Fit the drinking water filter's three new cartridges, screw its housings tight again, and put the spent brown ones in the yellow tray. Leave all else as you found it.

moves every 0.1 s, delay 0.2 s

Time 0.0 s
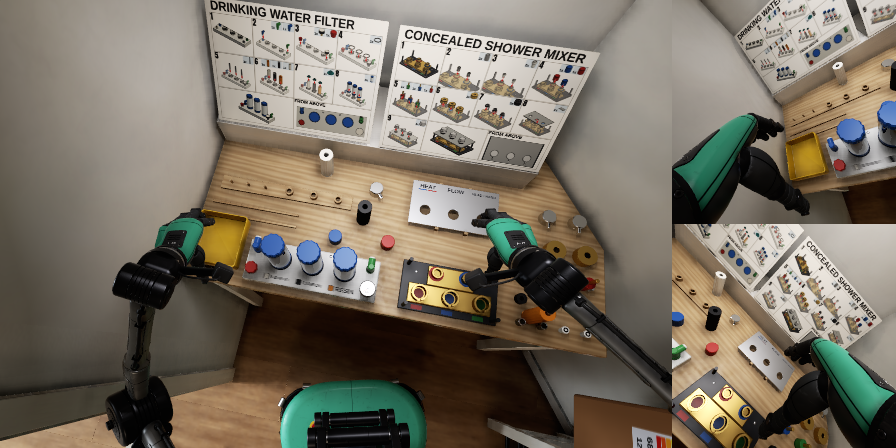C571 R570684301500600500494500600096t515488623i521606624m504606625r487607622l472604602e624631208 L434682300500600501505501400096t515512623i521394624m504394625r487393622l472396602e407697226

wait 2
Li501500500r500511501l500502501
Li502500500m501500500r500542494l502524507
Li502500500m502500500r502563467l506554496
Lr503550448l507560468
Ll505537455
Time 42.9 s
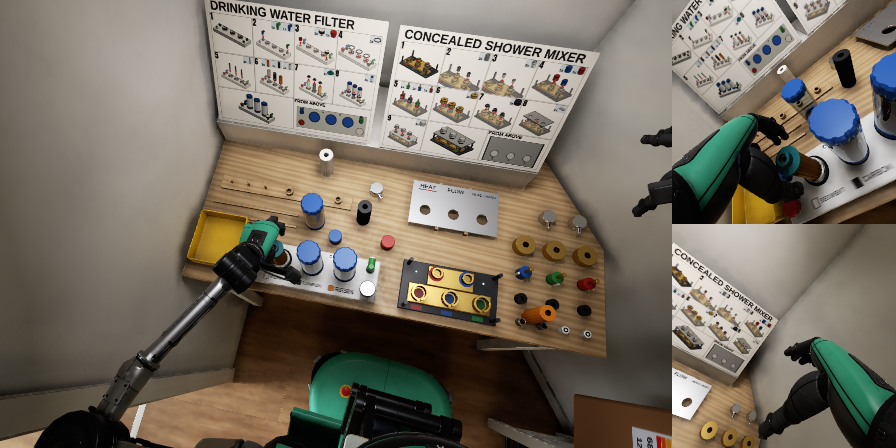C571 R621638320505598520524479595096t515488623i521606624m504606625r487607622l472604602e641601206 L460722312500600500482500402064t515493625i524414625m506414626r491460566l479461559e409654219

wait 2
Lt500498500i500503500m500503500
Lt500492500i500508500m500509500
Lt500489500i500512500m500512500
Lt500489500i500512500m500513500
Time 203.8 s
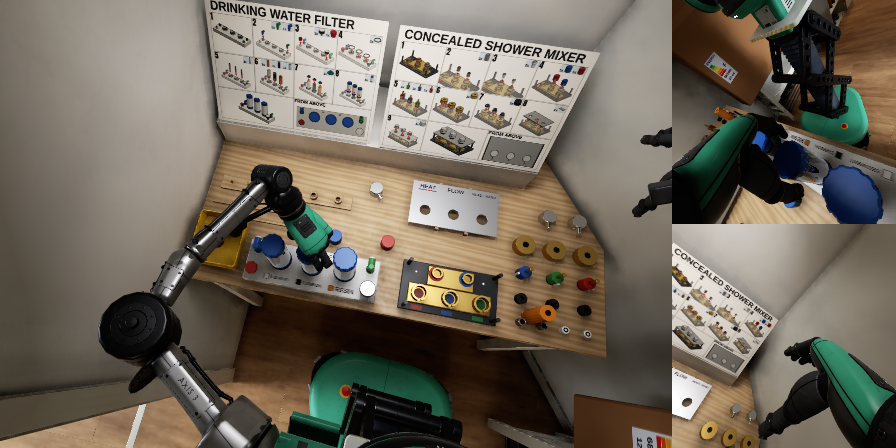C571 R621638320505598520524479595096t515488623i521606624m504606625r487607622l472604602e642601206 L482711307499600499418500558068t515495625i524411626m507412626r490459563l479461557e422646253

L500499499501441499500
L500499499501446499500r500501501l500500501
L501499499501452499500r500501501
L501499499501456500500e494505476
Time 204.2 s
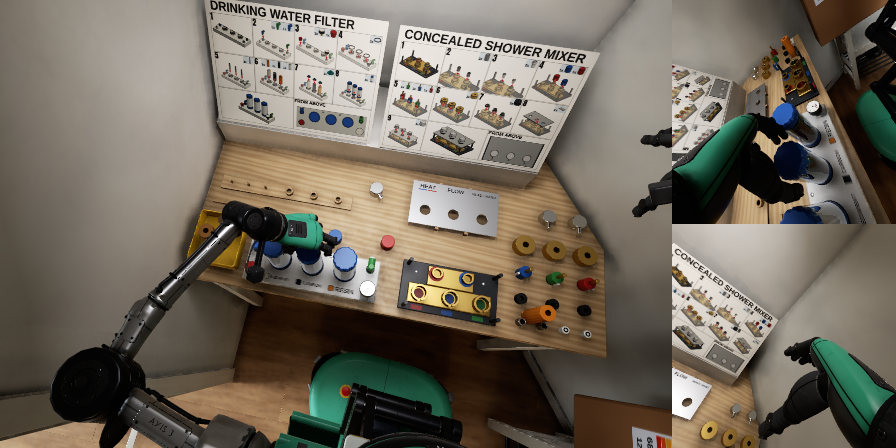C571 R621638320505598520524479595096t515488623i521606624m504606625r487607622l472604602e642601206 L482711308500600499406500465067t515494625i524412625m507412625r490459565l478461559e413648234

L500500499501458500500
L500500500501459500500r500500501
L500499500500458500500
L500499500500456500500
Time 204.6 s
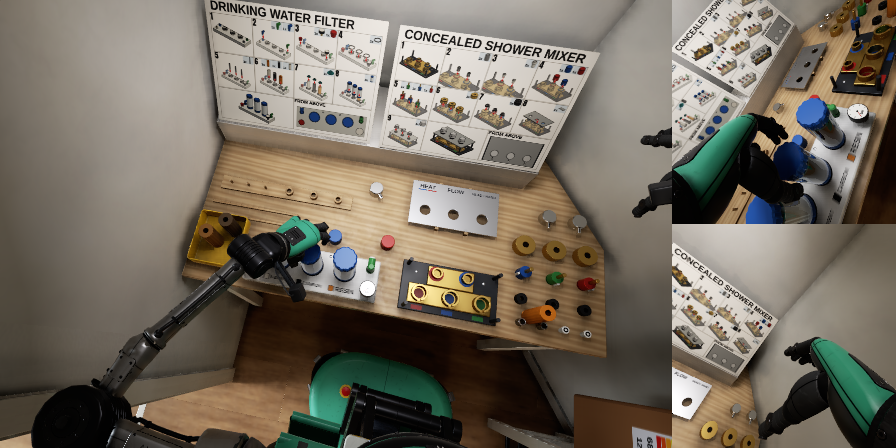C571 R621639320505598520524479595096t515488623i521606624m504606625r487607622l472604602e642602206 L482711307500600500439500421067t515494625i524412625m507412625r490460566l478461559e411649227

L500499500501454501500
L501500500501449501500
L501500501500444501500e522493553
L500500501500441501500
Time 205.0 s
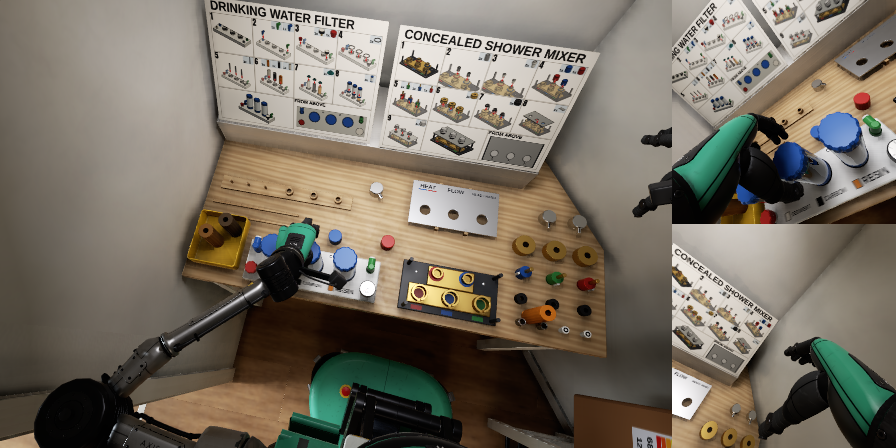C571 R621638320505598520524479595096t515488623i521606624m504606625r487607622l472604602e642602206 L481711307501600500512500401067t515494625i524412625m507412625r490460566l478461559e413649236

L499499501500440502500e537488558
L500501499499439502500
L500499500499440502500
L501499499499451501500
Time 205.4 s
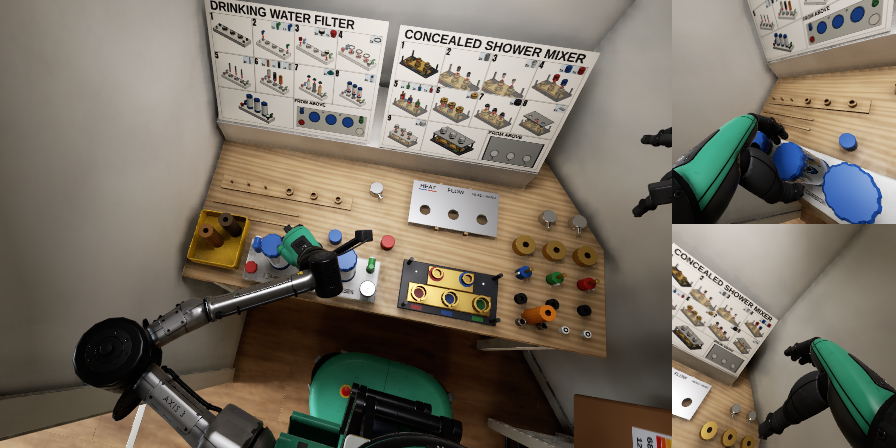C571 R621639320505598520524479595096t515488623i521606624m504606625r487607622l472604602e642602206 L481712307501600501578500437067t515494625i524412625m507412625r490460566l478461559e427645258

L501499498499464501500
L500500498498480501500
L500500499499493501500
hold
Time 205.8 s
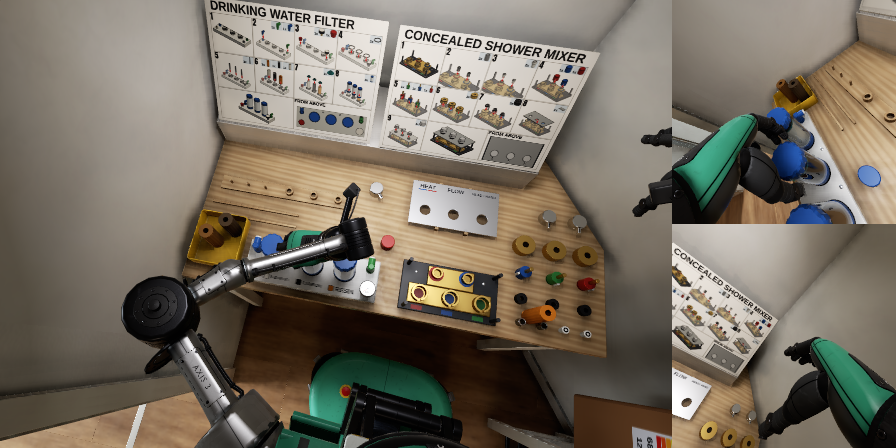C571 R621638320505598520524479595096t515488623i521606624m504606625r487607622l472604602e642602206 L482711307500600501600500497067t515494625i524412625m507412625r490460566l478461559e436647267

L500499500500500500500
Li500501500m500502500
Lt500494500i500507500m500507500
L499500500500501500500t500489500i500512500m500512500
L499500500500504500500t500489500i500512500m500512500
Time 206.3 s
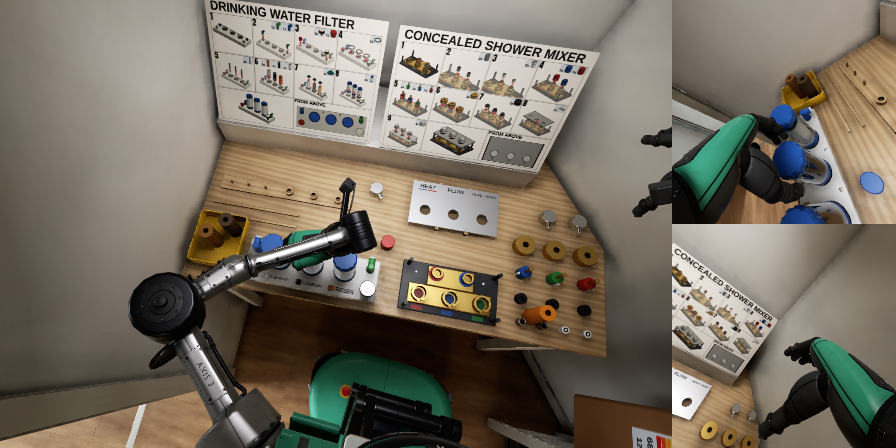C571 R621638320505598520524479595096t515488623i521606624m504606625r487607622l472604602e642602206 L482711306499600500600501500066t515494625i524413625m507413625r490460566l478461559e436647267

L500500500500508500500t500490500i500506500m500506500
L501499500500517500500t501489499i500505499m500504499r500500499l501500500e493496494
L500499500500528500500t502472494i499513497m499512496r500500497l501500498
L500500500500541500500t504458487i498521495m499520493
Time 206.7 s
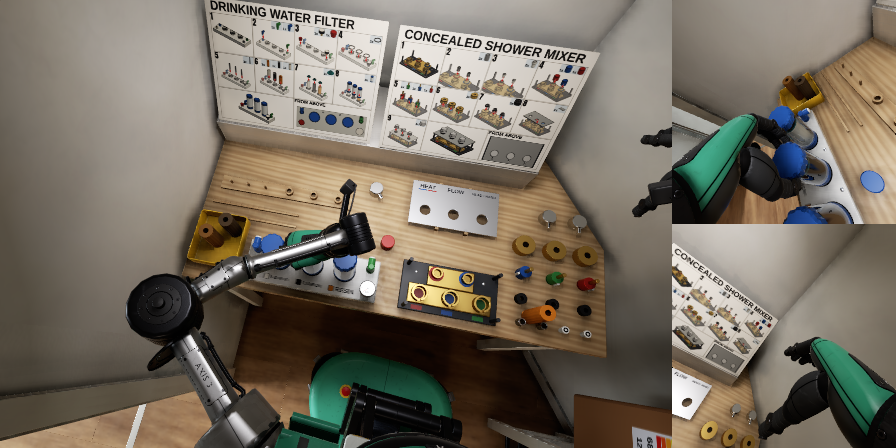C571 R621638320505598520524479595096t515488623i521606624m504606625r487607622l472604602e642602206 L482711307499600500600501491050t515487625i524421626m506422626r490460566l478461559e434646266

L500500500500552500500t504458486i498521495r500500497l501500497
L499500500500558500500t504456485i498524495m500523493r500500497
L499500500500559500500r500500497l500500498
L500500500500558499500r500500497l500500498
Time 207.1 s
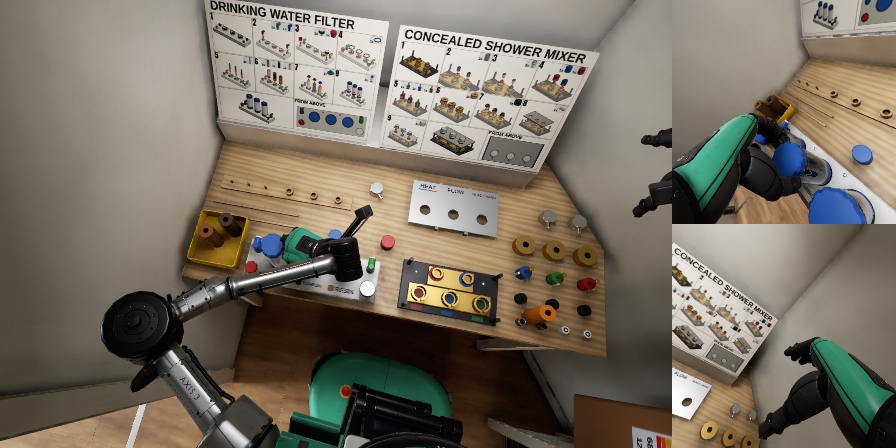C571 R621639320505598520524479595096t515488623i521606624m504606625r487607622l472604602e642601206 L482712307500600500574500432047t515485625i524422625m505422625r490460563l479460556e422647253

L500500500500557499500t503457485m500521493r500500497l500500498
L500500500501553499500t503459487i497522495l500499498
L500500500501547499500t502461488i497521495m500519494r500499497l500499498e491505468
L500500501500544499500t502463489i497520496l500499498
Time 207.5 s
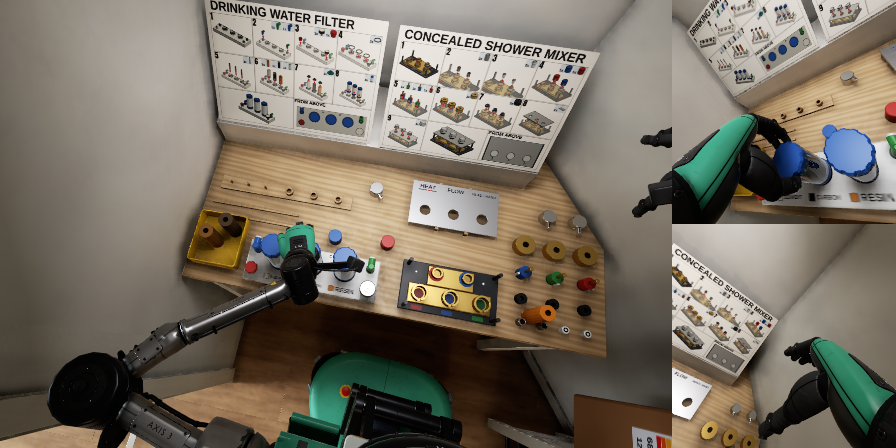C571 R621638320505598520524479595096t515488623i521606624m504606625r487607622l472604602e642601206 L481712307499600500497500400047t516485625i525423625m506423625r490460559l479460554e412649232

L500500501500542499500i497519496m500518495
L500500501500541499500t502464490r499499499l500499499
L500500501499541499500
L500500501499543499500t501463489r500499499
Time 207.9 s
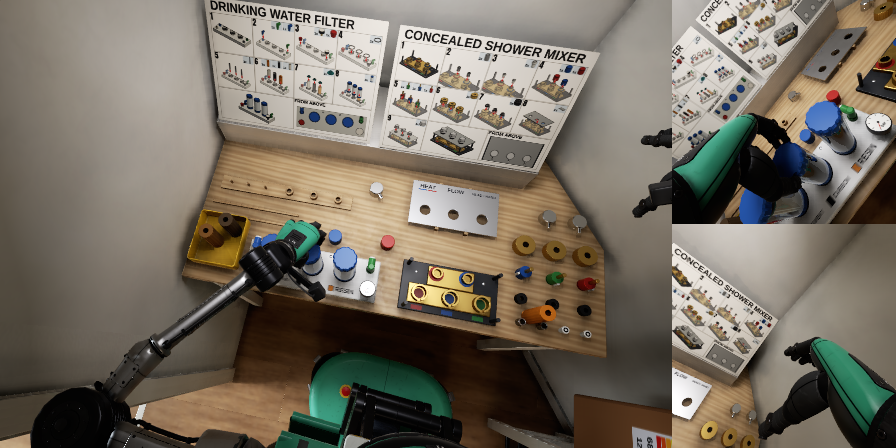C571 R621638320505598520524479595096t515488623i521606624m504606625r487607622l472604602e642602206 L482712307500600501437500422047t516486625i524423625m505423625r490459557l478459552e411649227

L500500501499545499500r500498499
L500500501499548500500
L500500500499554500500t501461488i498521495m501519494e518492543
L501500500499558500500
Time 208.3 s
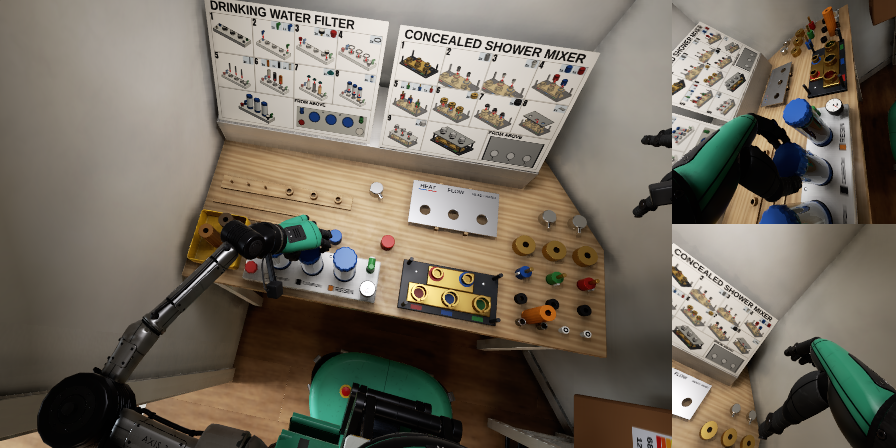C571 R621638320505598520524479595096t515488623i521606624m504606625r487607622l472604602e642602206 L482712307500600501403500476047t516485625i524423625m505423625r490457556l478458551e414649237

L501500501499560500500e530490549
L501500500498555500500
L500500500498546501500
L500500500499535501500
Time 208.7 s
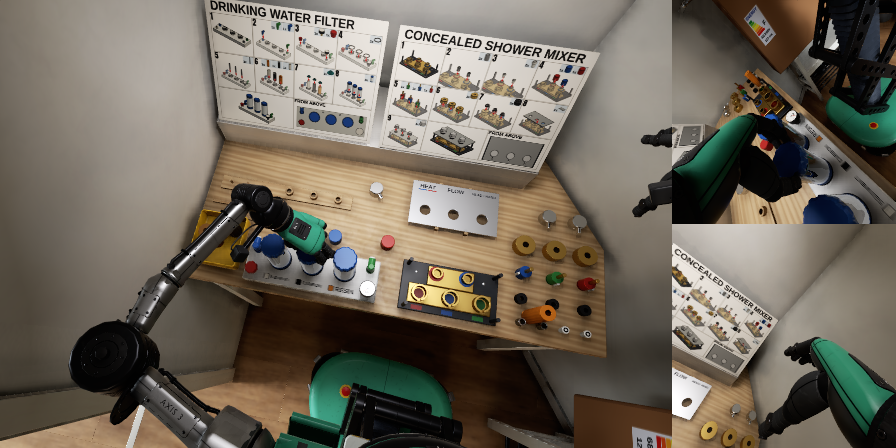C571 R621639320505598520524479595096t515488623i521606624m504606625r487607622l472604602e642602206 L482712307501600501418500557047t515486625i525423625m507423625r490457556l478458551e425645256

L500500501499525501500t501462489i497520496
L500500501499519500500
L500499501499517500500
L501499500500516501500e510496509
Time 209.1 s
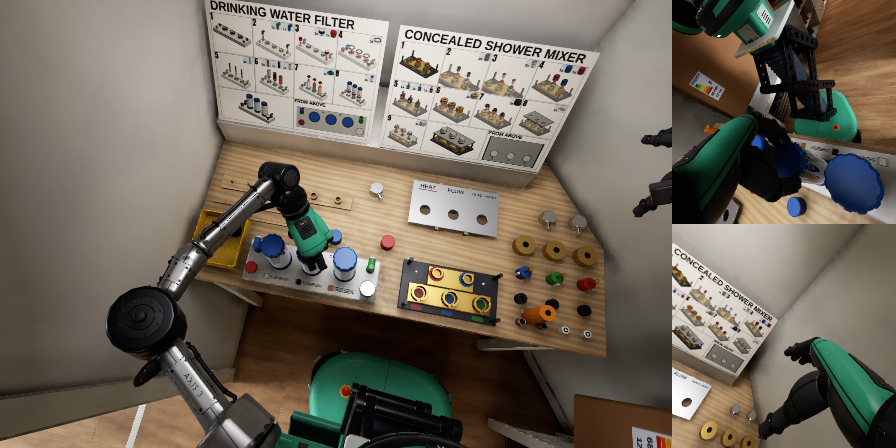C571 R621638320505598520524479595096t515488623i521606624m504606625r487607622l472604602e642602206 L482712307501600500456501590047t515485625i525423625m507423625r490457556l478458551e432645263

L501499500500516501500
L501499500500516501500
L501499500499516500500
L501499500500516500500
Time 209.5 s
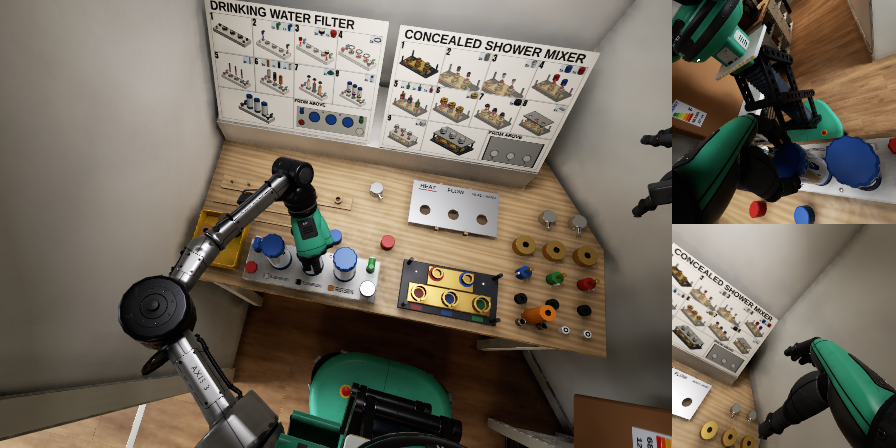C571 R621638320505598520524479595096t515488623i521606624m504606625r487607622l472604602e642602206 L482712307500600500479500598047t515485625i525423625m507423625r490457556l478458551e435644266

L500499500500517500500
L500499500500515501500
L500499501500511501500
L499499501500508500500t496461488
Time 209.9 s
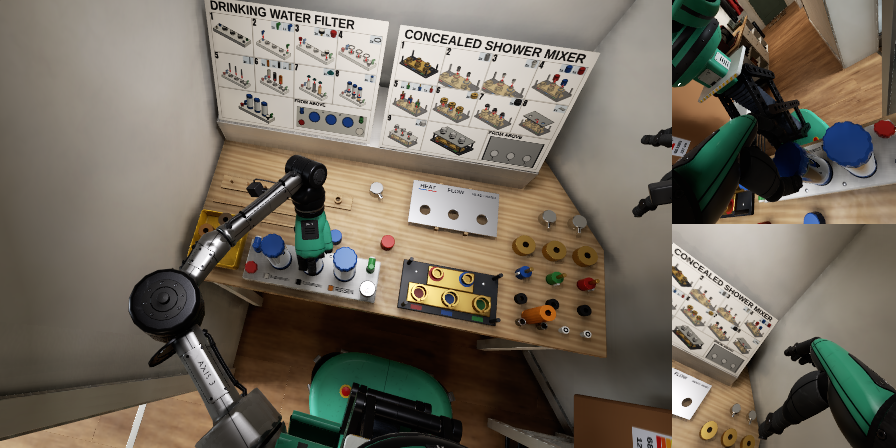C571 R621638320505598520524479595096t515488623i521606624m504606625r487607622l472604602e642602206 L483712307500600499502501600047t519485625i524423626m506424625r490457556l478458551e438644269

L499500500500498500500
Lt493462488i498522495
hold
hold
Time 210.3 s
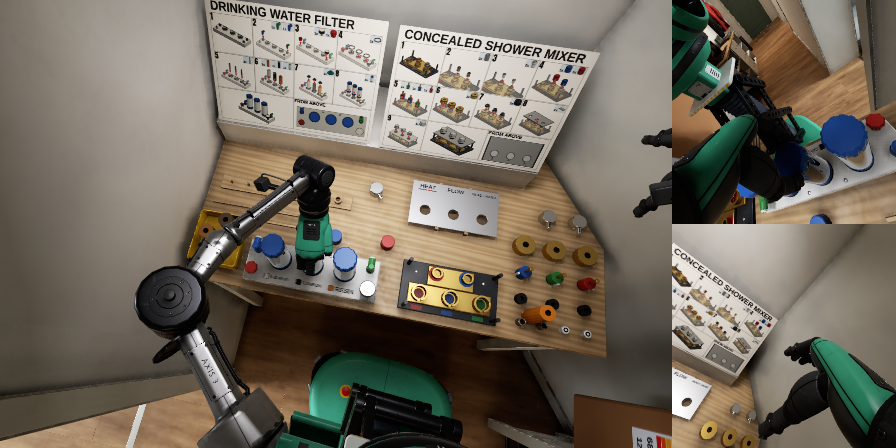C571 R621638320505598520524479595096t515488623i521606624m504606625r487607622l472604602e642602206 L483712307500600499502501600047t519485625i524422626m506423625r490457556l478458551e438644269

hold
Lt496474495i498514498m501512497
Lt499494500i500503500m500503500
Lt500501500i500499500m500499500
L500500500t500501500i500499500m500499500
Lt499501500i500498500m500498500
Lt499502500i500498500m500498500
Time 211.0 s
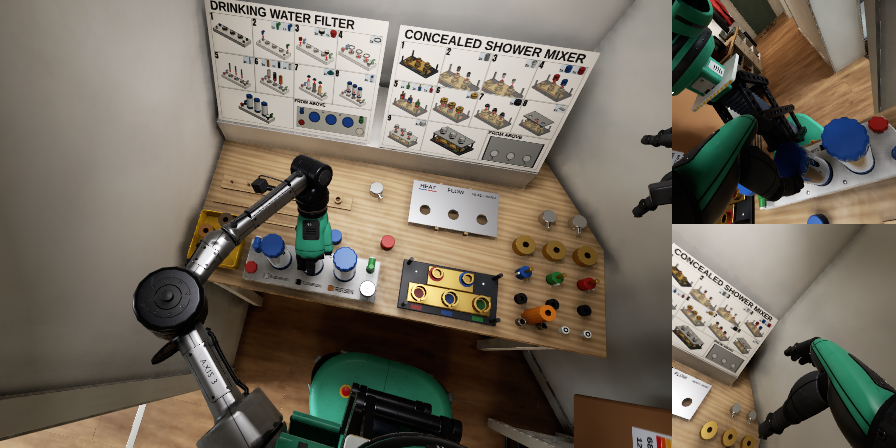C571 R621638320505598520524479595096t515488623i521606624m504606625r487607622l472604602e642602206 L483712307500600499502501600051t519488625i524421626m505422626r490457556l478458551e438644269

Lt499506499i500494500m500493500r500501502l500501501
Lt498508499i500491499m501490499r500504503l500501503
Lt498505500i500494500m501493500r500501505l500501503
Lt498501500i500498500m501498500r500501503l501501506
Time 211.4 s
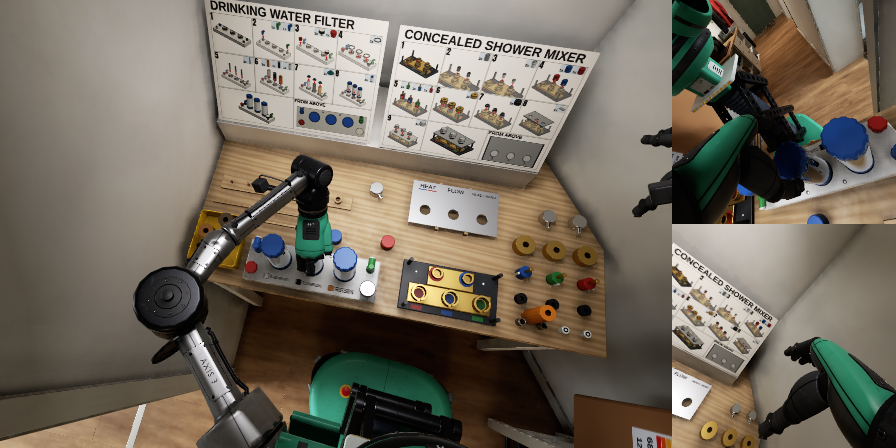C571 R621638320505598520524479595096t515488623i521606624m504606625r487607622l472604602e642602206 L482712307500600499503501600064t517493624i524414626m506415625r490459558l478459552e438644269

L500497500r500499505
L500488500l501501504
L502480500500501500500
L507480499500504500500r500500502
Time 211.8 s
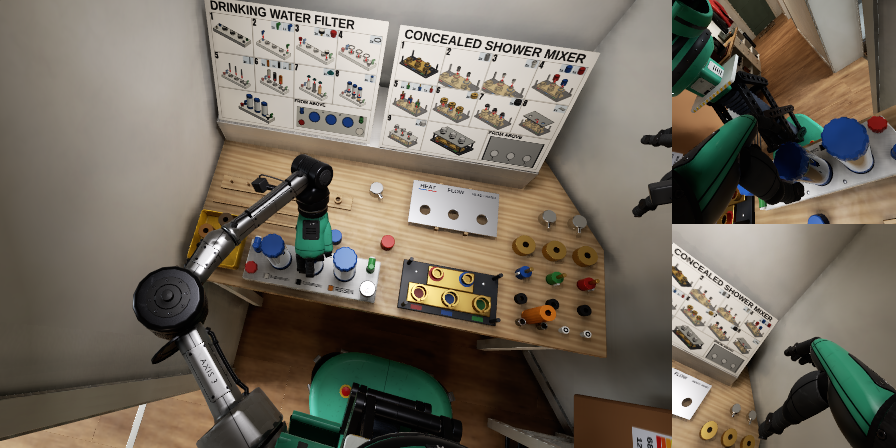C571 R621638320505598520524479595096t515488623i521606624m504606625r487607622l472604602e642602206 L483709307500600499503501600067t516494624i524412626m506413625r490459564l479461559e438644269

L515484497500510500500
L528488494500519500500e519491512
L538492493500526500500r500501501
L540498493500526500500
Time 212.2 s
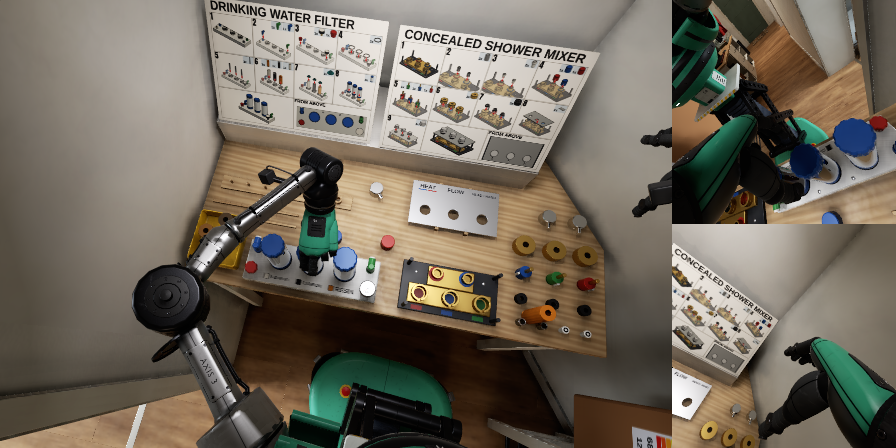C571 R620638320505598520524479595096t515488623i521606624m504606625r487607622l472604602e642601206 L489703305500600500518500598067t516494624i524412626m507413625r490459565l479461559e442641271

L533508495500521500500
L519517498500513500500
L507522499500506500500
L502519499
